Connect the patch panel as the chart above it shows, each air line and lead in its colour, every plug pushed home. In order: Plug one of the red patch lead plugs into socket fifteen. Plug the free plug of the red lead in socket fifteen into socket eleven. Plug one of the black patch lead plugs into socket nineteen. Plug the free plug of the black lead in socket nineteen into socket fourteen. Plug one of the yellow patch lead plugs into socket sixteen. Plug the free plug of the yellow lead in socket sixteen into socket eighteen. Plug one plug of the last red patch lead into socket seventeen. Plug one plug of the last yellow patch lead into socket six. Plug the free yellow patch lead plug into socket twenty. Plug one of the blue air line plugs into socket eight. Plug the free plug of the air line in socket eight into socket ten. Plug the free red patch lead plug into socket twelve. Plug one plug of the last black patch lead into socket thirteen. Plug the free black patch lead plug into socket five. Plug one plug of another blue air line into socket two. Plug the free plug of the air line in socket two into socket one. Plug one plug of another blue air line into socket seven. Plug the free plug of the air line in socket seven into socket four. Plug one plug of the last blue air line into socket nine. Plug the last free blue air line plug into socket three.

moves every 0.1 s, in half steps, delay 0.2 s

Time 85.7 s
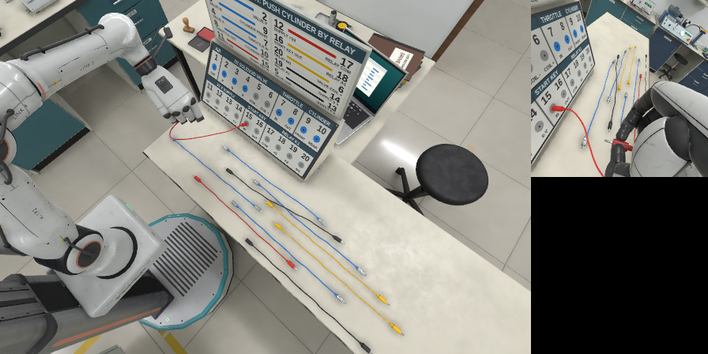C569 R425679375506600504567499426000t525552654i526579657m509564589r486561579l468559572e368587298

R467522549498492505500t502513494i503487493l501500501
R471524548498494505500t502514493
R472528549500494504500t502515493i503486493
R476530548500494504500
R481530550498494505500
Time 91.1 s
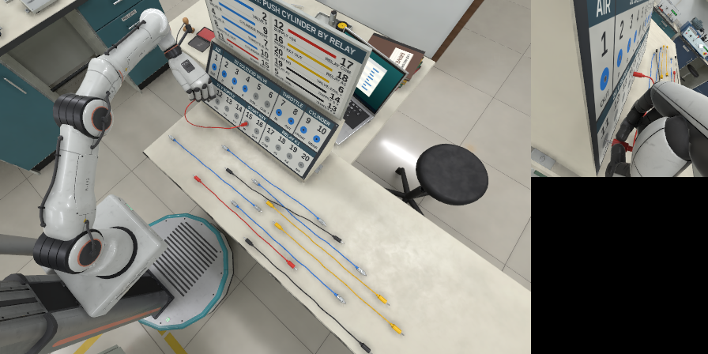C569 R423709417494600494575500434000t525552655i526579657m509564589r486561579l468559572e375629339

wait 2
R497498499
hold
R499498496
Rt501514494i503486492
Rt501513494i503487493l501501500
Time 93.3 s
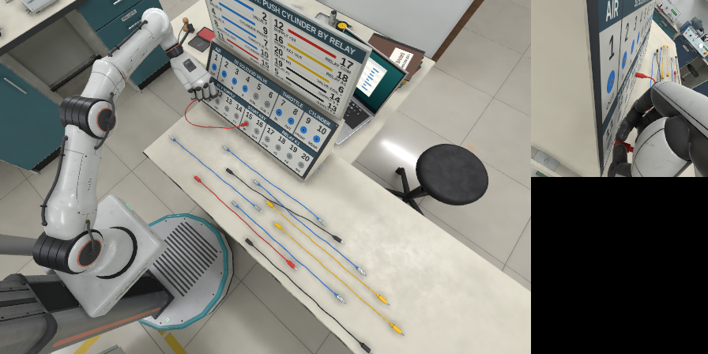C569 R424710418494600494575500433000t522553655i526579657m509564589r486561579l469560572e376632340

R507504502
R508506503
R508506503
R508506505t506523487
R508508505
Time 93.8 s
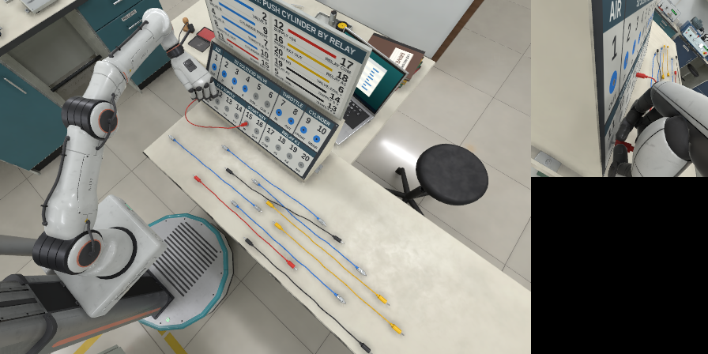C569 R424710419494600494575500433000t522553654i526579657m509564589r486561579l469560572e376634341

R508508505
R508508503
R501500497
hold
hold
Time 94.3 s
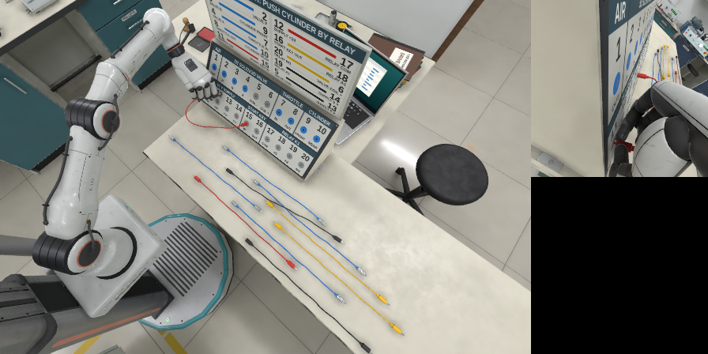C569 R425710419494600494574500433000t521553654i526579657m509564589r486561579l469560572e376636341

hold
hold
hold
R501498497
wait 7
Rt505519490i503481488
Rt502507497i501492496
R501498497t500499500i499500500
Rt499499500i499501500
Rt500498500i500502500
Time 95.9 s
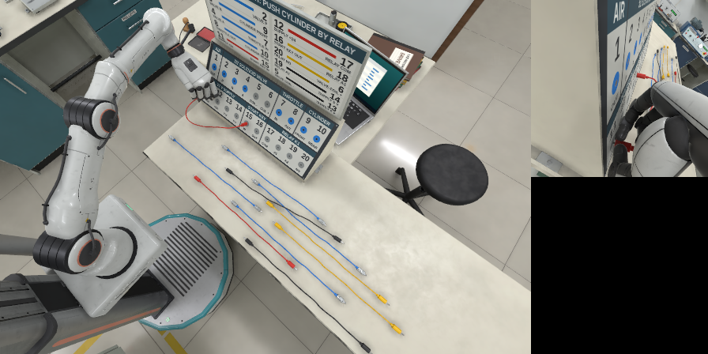C569 R425710419494600494575500433000t521552654i526579657m509564589r486561579l469560572e376634341

Rt500498500i500503500
Rt500496500i500505500
Rt500496500
Ri500502500
Rt501500500i499501499m500498506r500497504l501498504
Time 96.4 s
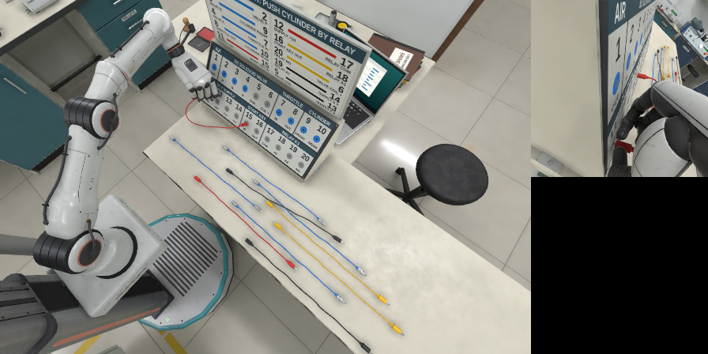C569 R425710419494600494575500434005t521549654i526584657m509564589r486561579l469560572e376634341

Rt502501500i499500499m500497510r500496505l500498504
Rt502501500m500497511r500498509l501497508
Rt502501500m499500509r500499506l500499504
Rm499501506
Rm500500503r500500503l500500502
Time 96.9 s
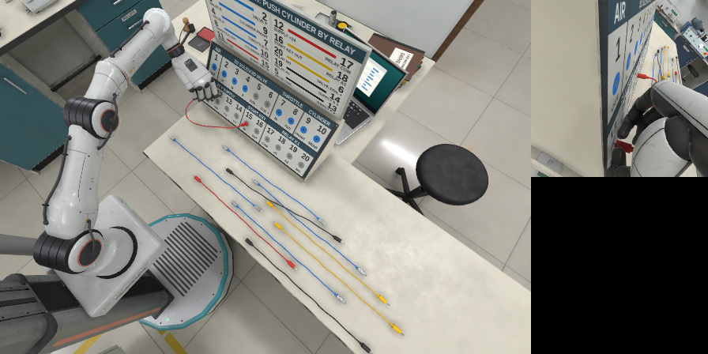C569 R425710419494600494575500434004t523548654i525586657m509561601r486558588l469557580e376634341

Rm500500502r500500503
R498498494r500500503l501500502
R497500493r500500503l501500502
R496498491
R496496491l500499502
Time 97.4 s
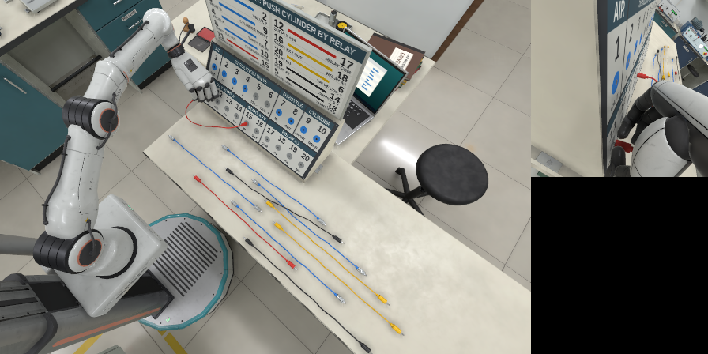C569 R424711419494600494575500434004t524548654i525586657m509561605r486557592l469557582e376634341

R495494491
R495496491l500499501
hold
hold
hold
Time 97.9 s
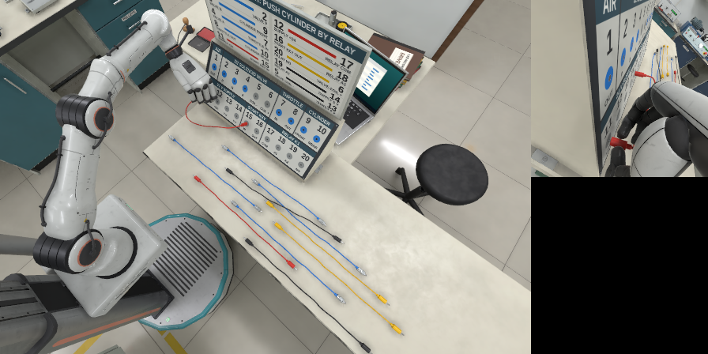C569 R423710417494600494575500434004t524548654i525586657m509561605r486557594l469555584e375630339

Rt500504500i500495500
hold
Rt500499500i500495500
Rt500499500i500499500
Rt501507497i501492496m500500499r500500498l501500499
Rt502518492i503485491m500500496r500500496l501501496
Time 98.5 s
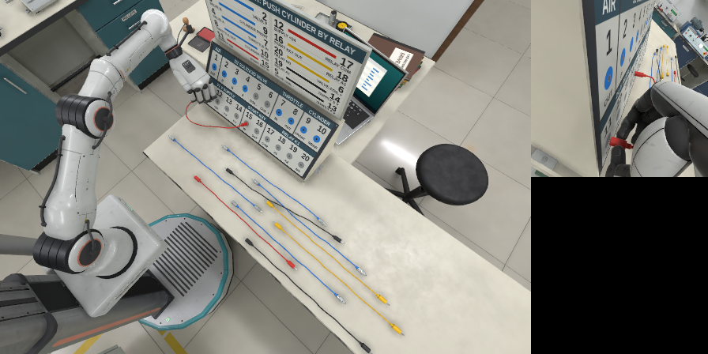C569 R423710417494600494575500434002t524549655i525582657m509561605r486557594l470555584e375630339

Rt504524487i505478486m500500495r500500496
Rt503522488m500500495r500500496l501501496
Rt503522489m500500496r500500496l501501497
Rm500500496r500500496l500501497
Rm500500496r500501496l500501497
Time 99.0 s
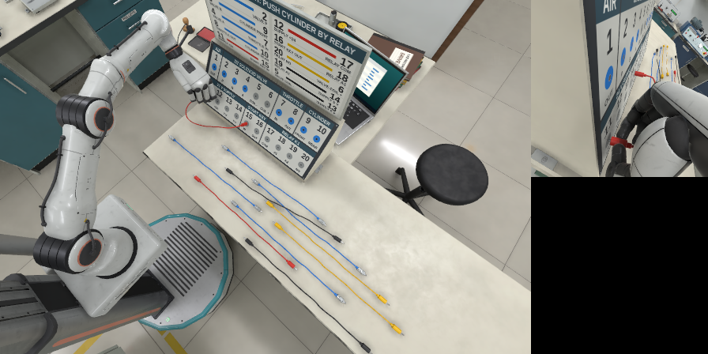C569 R423710417494600494575500434000t524552653i526580656m509561599r486557589l470556579e375630339

Rm500500496r500501496l500501497
Rm500500496r499501496l500501497
Rm500501496r499501496l500501497
hold
R501496497m500502498r500502498l500501498
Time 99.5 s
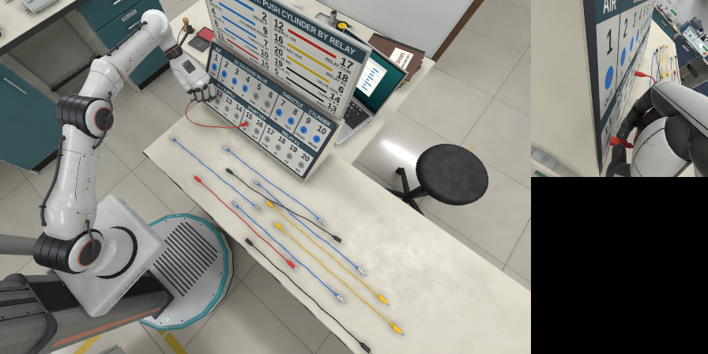C569 R423710417494600494575500434000t524552653i526580656m509562592r486558582l470558574e375630340

hold
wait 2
R504498499
hold
R504498500
R504500500
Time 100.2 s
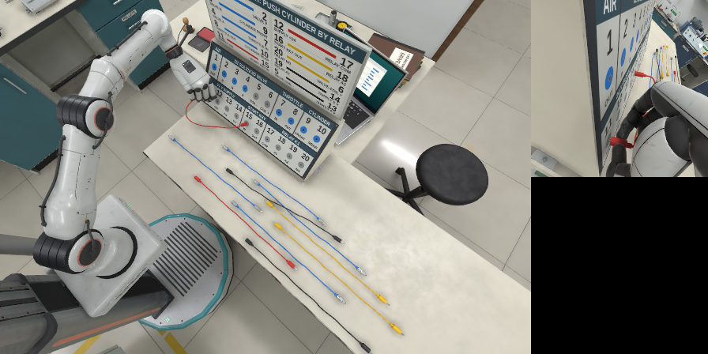C569 R423710417494600494575500433000t524552653i526580656m509564590r486560580l469560572e375631340

R504500500
R505502502
hold
R505504502
R508504503
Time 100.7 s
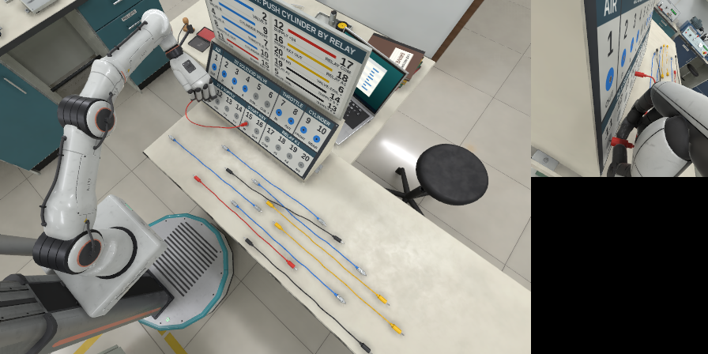C569 R423710418494600494574500433000t522552653i526580656m509564590r486560580l469560572e376632340

hold
hold
hold
hold
hold
